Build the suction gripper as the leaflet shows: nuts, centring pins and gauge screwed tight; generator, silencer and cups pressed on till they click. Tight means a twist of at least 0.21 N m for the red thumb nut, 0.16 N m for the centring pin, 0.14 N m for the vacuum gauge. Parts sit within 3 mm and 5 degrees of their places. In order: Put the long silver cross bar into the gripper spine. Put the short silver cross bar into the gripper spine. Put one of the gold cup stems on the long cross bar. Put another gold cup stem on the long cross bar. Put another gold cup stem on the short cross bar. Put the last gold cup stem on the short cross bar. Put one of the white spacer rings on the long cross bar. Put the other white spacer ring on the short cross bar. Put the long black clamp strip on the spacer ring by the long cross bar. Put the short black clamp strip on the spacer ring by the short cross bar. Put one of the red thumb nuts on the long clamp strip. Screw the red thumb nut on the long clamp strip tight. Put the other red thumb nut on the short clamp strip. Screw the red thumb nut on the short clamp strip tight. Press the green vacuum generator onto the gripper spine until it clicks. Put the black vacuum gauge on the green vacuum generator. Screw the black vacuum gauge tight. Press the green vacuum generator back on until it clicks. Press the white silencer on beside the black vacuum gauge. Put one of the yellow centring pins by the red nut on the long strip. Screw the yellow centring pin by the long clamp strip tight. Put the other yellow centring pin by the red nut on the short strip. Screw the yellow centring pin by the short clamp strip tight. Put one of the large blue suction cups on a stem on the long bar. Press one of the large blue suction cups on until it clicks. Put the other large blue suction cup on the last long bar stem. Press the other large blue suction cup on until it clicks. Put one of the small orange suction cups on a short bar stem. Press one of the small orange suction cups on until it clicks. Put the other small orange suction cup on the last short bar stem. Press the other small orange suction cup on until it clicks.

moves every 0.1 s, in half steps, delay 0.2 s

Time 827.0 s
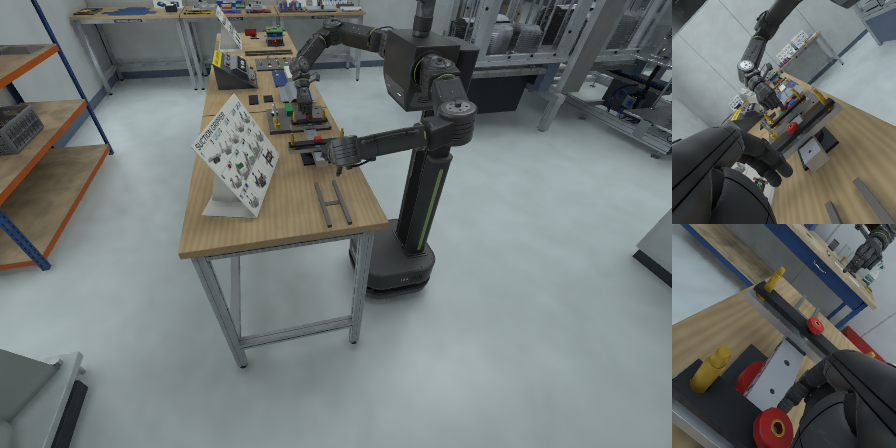C542 R473645584502600498523498403022t508515605i517562605m505538558r491535552l482534548e500579668 L503630461493594533522534409052t513493605i520429606m506428605r491466555l482467550e579585442

Rt500510500i501491499
Rt507512500i495489498
Rt508511499i493489497
Rt509506500i494491498
Ri494492497
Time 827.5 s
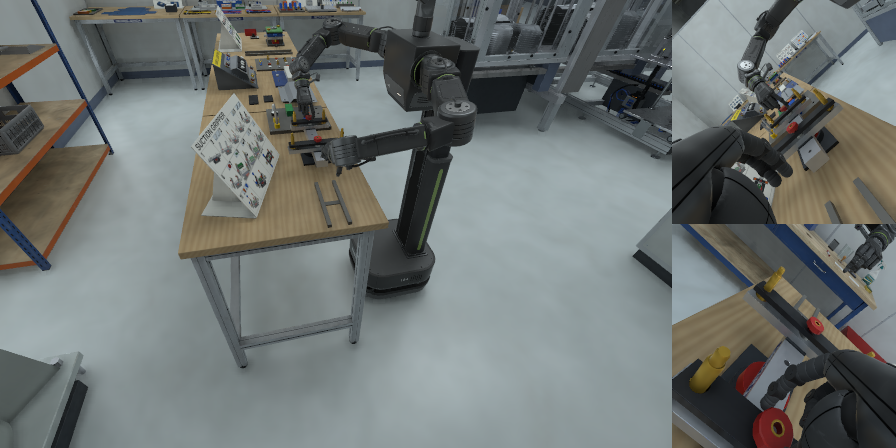C542 R473645584502600498523498403007t498526605i527553605m505538558r491535552l482534548e500579668 L503630461493594533522534409052t513493605i520429606m506428605r491466555l482467550e579585442

Rt510505499i494492497
Rt511506499i493492497
Rt511506498i492492497
Rt512507498i493492497
Rt511508498i493491497
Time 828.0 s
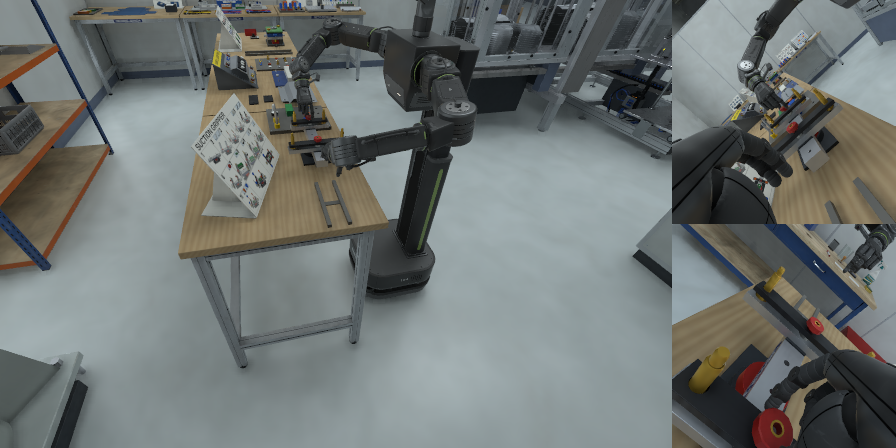C542 R473645584502600498523498403011t502523605i522556606m505538558r491535552l482534548e500579668 L503630461493594533522534409052t513493605i520429606m506428605r491466555l482467550e579585442

Rt510510497
hold
Rt503498500i498502500
Rt502495500i499504500
Rt501495500i500504500
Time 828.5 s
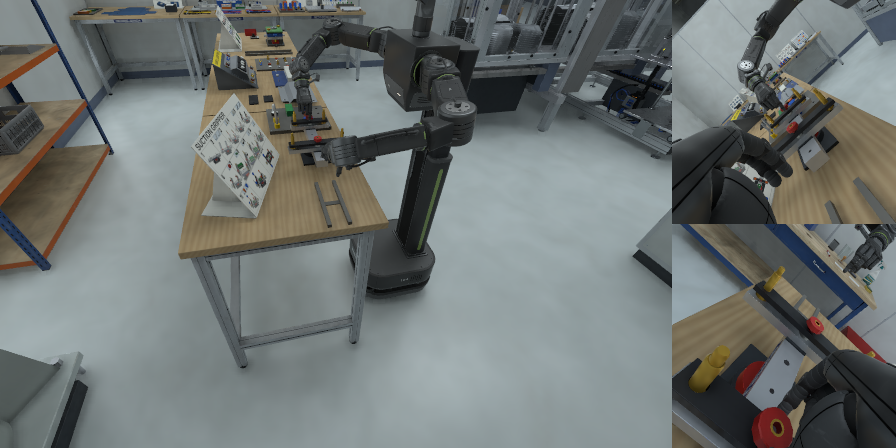C542 R473645584502600498523498403015t512520604i513558605m505538558r491535552l482534548e500579668 L503630461493594533522534409052t513493605i520429606m506428605r491466555l482467550e579585442

R503500502t495498500i506502500
Rt487502500i512498500
Rt484506500i515494500
Rt488508500i512493500
Rt496509500i504492499
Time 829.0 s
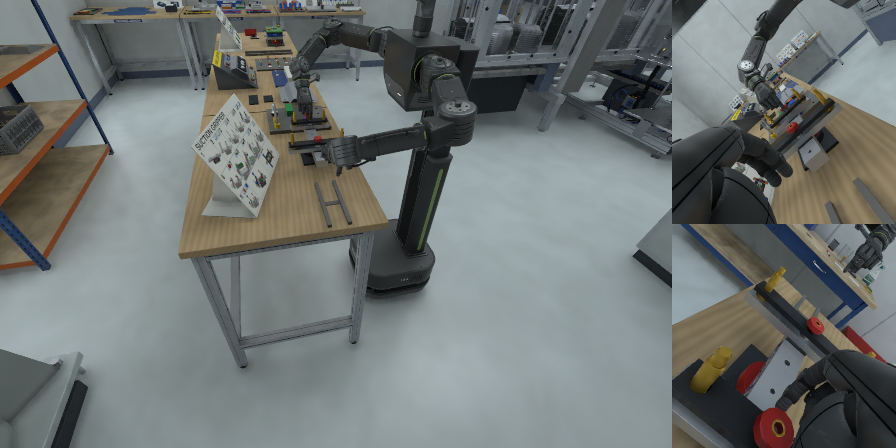C542 R473645584502600498523498403020t504516605i520561605m505538558r491535552l482534548e500579668 L503630461493594533522534409052t513493605i520429606m506428605r491466555l482467550e579585442

Rt504511499i497490498
Rt508512499i493489497
Rt509507500i494491498
hold
Rt509505500i494492498
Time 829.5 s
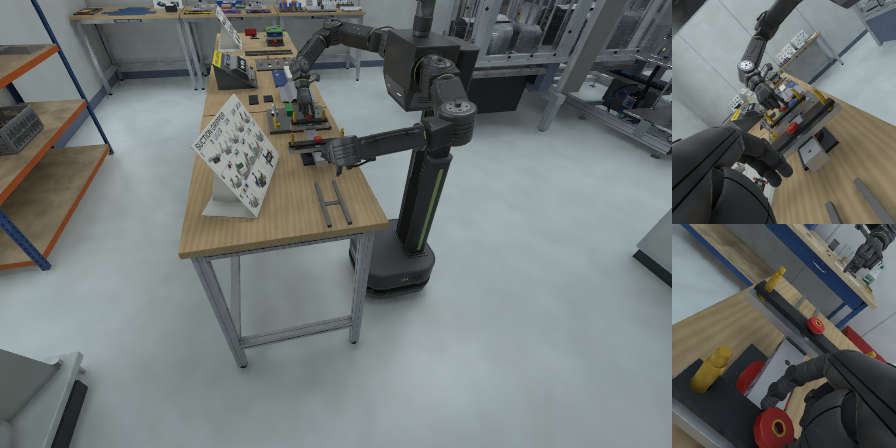C542 R473645584502600498523498403006t498526604i526553605m505538558r491535552l482534548e500579668 L503630461493594533522534409052t513493605i520429606m506428605r491466555l482467550e579585442

Rt510505499i493493497
Rt511506498i492493497
Rt512507498i493492497
Rt511508497i493491497
Rt510510497i494491497
